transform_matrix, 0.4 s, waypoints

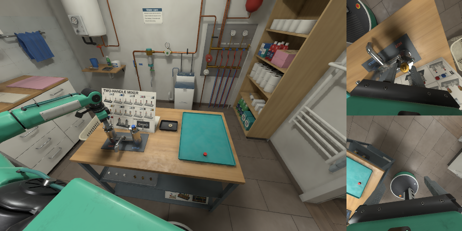R 420 -421 1142, 0 0 -100, -57 -82 0, 110. L 468 594 977, 0 0 -100, 46 89 0, 38. Base. Camera 133 30 1489, 71 26 -65, 35 -94 0
right matrix: 0.822 -0.570 0.002 0.420 -0.570 -0.822 0.002 -0.421 0.000 -0.003 -1.000 1.142; gripper: 0.110
left matrix: -0.885 0.465 0.002 0.468 0.465 0.885 0.003 0.594 -0.001 0.004 -1.000 0.977; gripper: 0.038
base: 0.000 0.000 0.000

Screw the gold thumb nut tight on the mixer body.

right matrix: 0.822 -0.570 0.002 0.420 -0.570 -0.822 0.002 -0.421 0.001 -0.003 -1.000 1.142
left matrix: -0.895 0.446 -0.003 0.468 0.446 0.895 0.000 0.594 0.003 -0.001 -1.000 0.977; gripper: 0.032
